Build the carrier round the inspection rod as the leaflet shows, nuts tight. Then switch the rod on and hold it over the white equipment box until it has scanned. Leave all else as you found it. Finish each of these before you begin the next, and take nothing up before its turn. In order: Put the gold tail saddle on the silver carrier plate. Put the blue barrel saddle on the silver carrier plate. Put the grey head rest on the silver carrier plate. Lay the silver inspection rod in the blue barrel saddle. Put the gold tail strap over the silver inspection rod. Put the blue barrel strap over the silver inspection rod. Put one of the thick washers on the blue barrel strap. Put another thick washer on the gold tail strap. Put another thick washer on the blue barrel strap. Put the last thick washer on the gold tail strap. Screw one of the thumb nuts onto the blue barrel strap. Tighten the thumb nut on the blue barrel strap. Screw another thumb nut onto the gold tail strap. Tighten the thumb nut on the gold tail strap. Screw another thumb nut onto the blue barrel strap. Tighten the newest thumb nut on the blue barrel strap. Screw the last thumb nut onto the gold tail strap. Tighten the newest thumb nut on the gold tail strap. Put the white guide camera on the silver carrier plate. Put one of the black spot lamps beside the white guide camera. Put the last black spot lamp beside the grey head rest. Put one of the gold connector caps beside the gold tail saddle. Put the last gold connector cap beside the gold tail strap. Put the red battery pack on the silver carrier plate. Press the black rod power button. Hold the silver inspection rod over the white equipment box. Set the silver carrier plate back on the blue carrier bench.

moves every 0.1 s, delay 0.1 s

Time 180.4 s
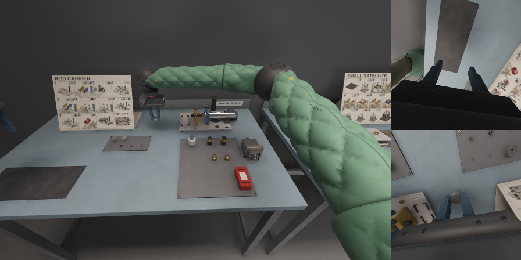C538 R450615419500600500400500495024e566545366 L342586343500600500493500600062e307552223 E500538

R545492527
R545492526
R546493527
R546492527
R545492526
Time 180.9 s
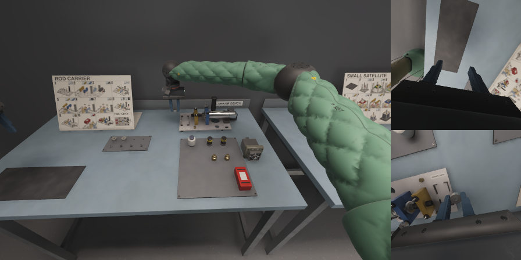C538 R474612434500600500400500495024e581545364 L342586343500600500493500600062e306552223 E500538

R546492527e511500498
R544494526
R540496524
R527505515
R513512507
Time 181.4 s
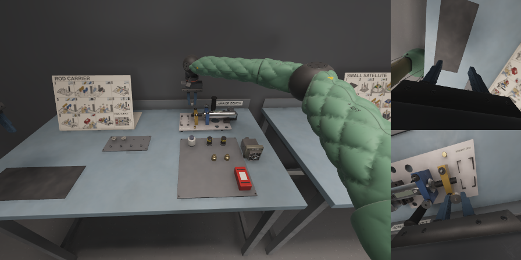C538 R497609448500600500400500495024e591544363 L341586343500600500493500600062e306552222 E500538

R504510501
hold
hold
hold
hold
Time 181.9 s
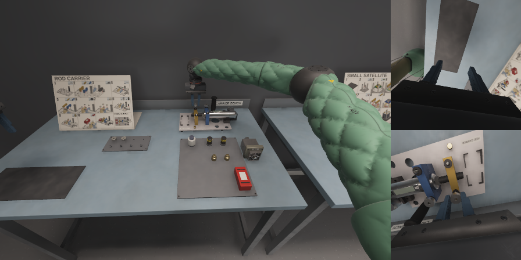C538 R500613451500600500400500495024e592546362 L341586343500600500493500600062e306552222 E500538

R501499499
R501501499
R501503498
R501504498
R501503499
R501503499
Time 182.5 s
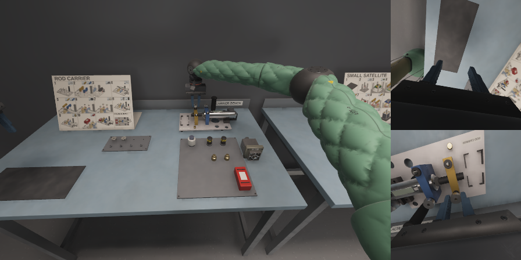C538 R500615450500600500400500495024e592547362 L341586343500600500493500600062e306552222 E500538

R501503499
R501502499
hold
hold
R501500499500523500500
R501500499500546500500
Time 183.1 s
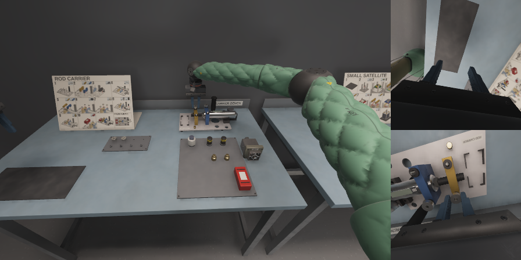C538 R500616451500600500400500495024e592548363 L341586343500600500493500600062e306552223 E500538

R501500499500555500500
R501500499500554500500e488499503
R501500499500555500500
R501500499500555500500
R501500499500555500500
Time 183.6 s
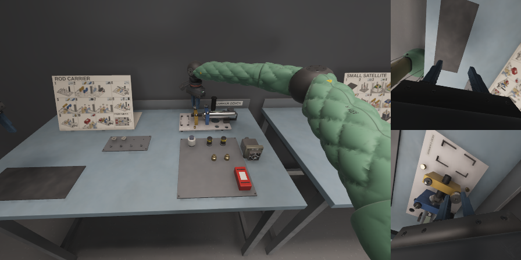C538 R500616451500600500437500578024e591546363 L341586343500600500493500600062e306552223 E500538

R501500499500555500500
R501500499500555500500e489499502
R501500499500556500500
R501500499501554500500
R501500499501554500500
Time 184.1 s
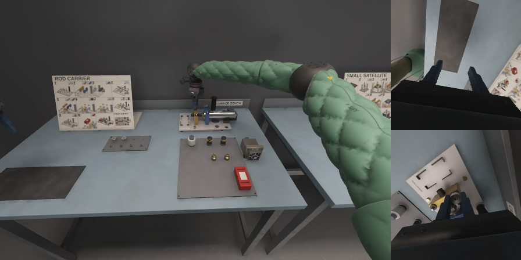C538 R500616451500600500535500594024e591544363 L341586343500600500493500600062e306552223 E500538

R502500499500555500500
R502500499500554500500e489498502
R501500499500554500500
R501500499500554500500
R501500498500555500500
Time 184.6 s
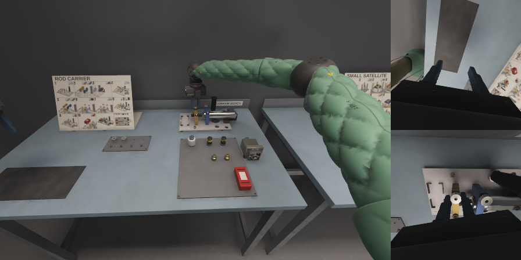C538 R500617451500600500598500519024e590541363 L341586343500600500493500600062e306552223 E500538

R501500498500554500500
R501500498500555500500e488497502
R501500498500554500500
R501500498500554500500
R501500498500555500500
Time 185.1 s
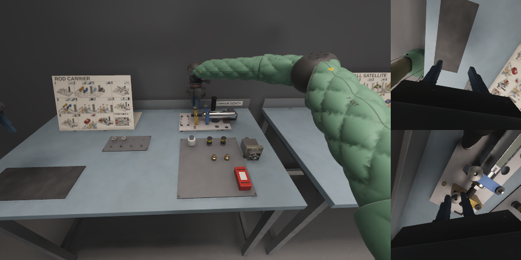C538 R500617451500600500567500426024e589537362 L341586343500600500493500600062e306552223 E500538

R501500498500554500500
R501500498500554500500
R501501498500553500510e486496502
R501501499500534500509
R501501499500510500500
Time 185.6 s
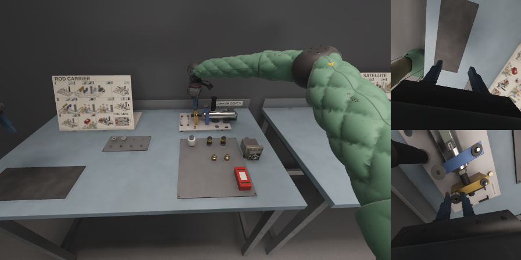C538 R500617451500600500472500404024e587532362 L341586343500600500493500600062e306552223 E500538

R501500499500481500500
R501498499501458500500
R501498498501447500500
R501498498500445500500
R501498498500444500500
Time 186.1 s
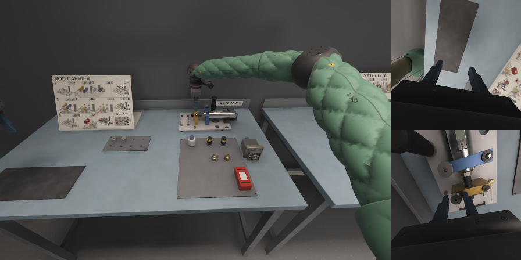C538 R500617450500600500512500401033e588534362 L342586343500600500493500600062e306552222 E500538

R501499499500446500500
R501499499500445500500
R501498499500445500500e492511503
R501499499500445500500
R501498499501445500500
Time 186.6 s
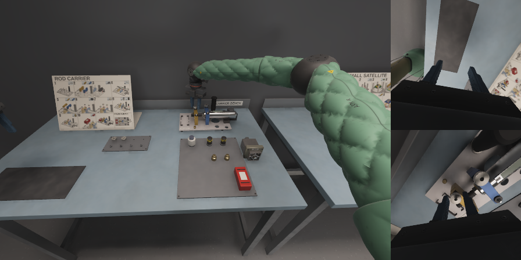C538 R500617450500600500592500460033e590539362 L341586343500600500493500600062e306552222 E500538

R501498499501446500500
R501498499500444500500
R501499499500444500500
R501499499500444500500e491510503
R501499498500444500500
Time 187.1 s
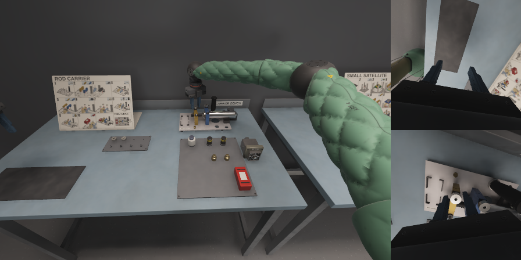C538 R500617451500600500581500559033e591543362 L341586343500600500493500600062e306552222 E500538

R501498498500445500500
R501498499500445500500
R501498499500445500500
R501499499500445500500e490507503
R501499499500445500500
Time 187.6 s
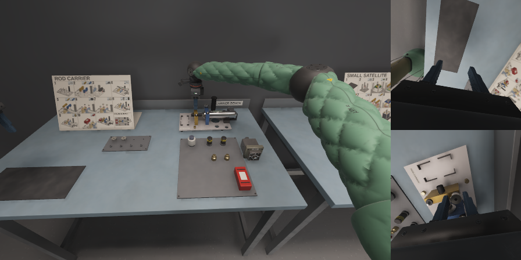C538 R500617450500600500489500599033e591546363 L341586343500600500493500600062e306552222 E500538

R501498499500444500500
R501499498500445500500
R501499499500444500500
R501498499500445500500
R501498499500446500500
